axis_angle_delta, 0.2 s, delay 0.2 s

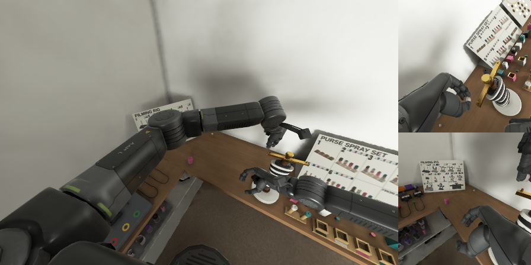R 386 -96 963, -18 55 -82, 95 32 0, 41, tips 14 19 124, 24 75 125, 6 74 125, -10 41 66, -22 40 59. L 524 -170 1089, 0 0 -100, -79 61 0, 7, tips 15 -35 125, 23 -57 125, 6 -58 125, -10 -43 56, -22 -42 51. Base. Head 15 42. Camera 74 19 1498, 72 20 -66, 26 -97 0

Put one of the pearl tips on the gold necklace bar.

right position: 0.0 0.0 0.0; gripper: 4.1; thumb: -0.1 0.0 0.0; middle: 0.0 0.1 0.0; ring: 0.0 0.0 0.0; little: 0.0 0.0 -0.1
left position: -1.8 0.0 -0.1; rotation: -0.98 0.19 -0.01 6.2; gripper: 0.0; thumb: 0.2 -1.6 -0.5; index: -0.2 0.9 -0.3; middle: 0.0 0.7 -0.3; ring: 0.0 0.1 0.0; little: 0.1 0.1 0.1
head: 0.1 0.0
